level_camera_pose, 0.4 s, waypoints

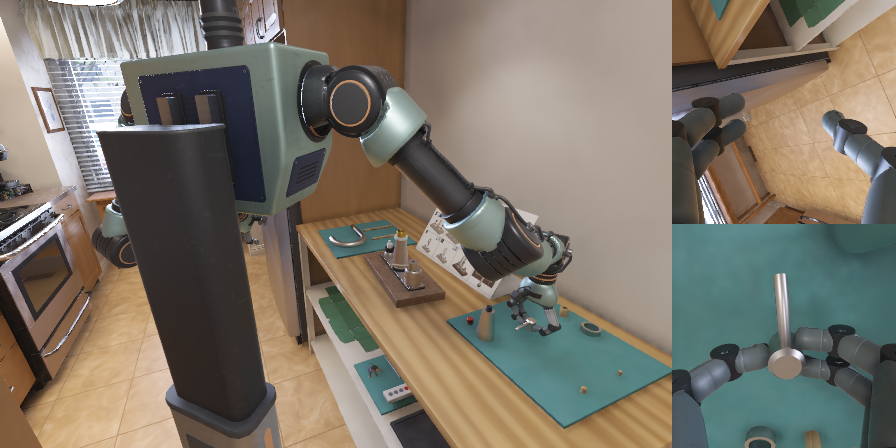R 479 584 683, 0 100 1, -38 -1 93, 15, tips 0 -17 129, 12 15 130, -12 15 131. L -313 463 1125, 17 72 68, -22 70 -68, 60, tips 0 39 145, 12 -38 147, -12 -38 146. Base. Camera 1498, -2 37 93, 100 5 0
R620646421500600501462499593015t500500500i500500500m500500500 L422616531517572568478570432060t500500500i500500500m500500500 B500500500

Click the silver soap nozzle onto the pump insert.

R611622447500600505466495594001t500506498i500494497m500493497
